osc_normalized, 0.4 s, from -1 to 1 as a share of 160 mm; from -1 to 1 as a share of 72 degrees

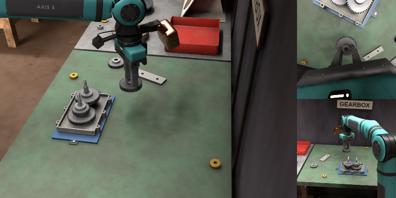R 723 -192 957, 0 0 -100, 0 100 0, 26. Camera 379 -986 1563, 35 70 -62, 89 -46 -1

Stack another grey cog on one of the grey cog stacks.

[-0.463, 0.047, 0.136, 0.000, 0.000, 0.000, 1.00]
